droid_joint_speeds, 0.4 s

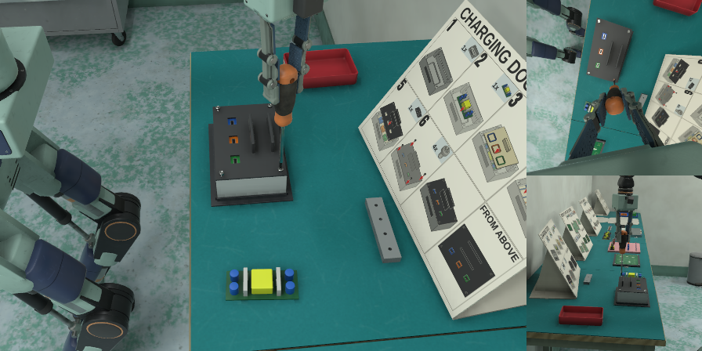R joints 63 51 81 94 -51 81 -98, 515 -119 240, 0 -1 -100, 85 53 -1, 31. Torso joints 354. Base. Camera 435 -707 687, 6 67 -74, 100 -8 0

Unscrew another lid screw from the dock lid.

[-0.13, -0.32, -0.41, -0.02, 0.36, -0.25, 1.89, 1.00, 0.001, 0.000, 0.000, 0.000]
